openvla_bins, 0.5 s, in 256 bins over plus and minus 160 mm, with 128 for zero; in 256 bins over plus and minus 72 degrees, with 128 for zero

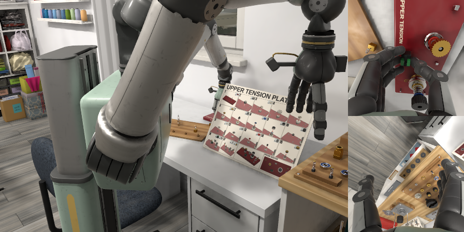R 289 4 674, 4 93 35, 11 -35 93, 126, tips 0 -75 145, 23 74 147, 0 74 147, -23 74 147. L 252 -7 1620, 0 94 33, 75 -22 63, 14, tips 0 16 145, 23 -11 145, 0 -15 148, -23 -9 145. Base. Camera 629, -4 -93 -35

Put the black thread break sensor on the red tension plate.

128 128 128 128 128 128 255 128 128 128 128 128 128 128 128 128 128 128 128 128 132 129 127 128 129 0 128 128 128 128 128 128 128 128 128 128 128 128 128 128 128
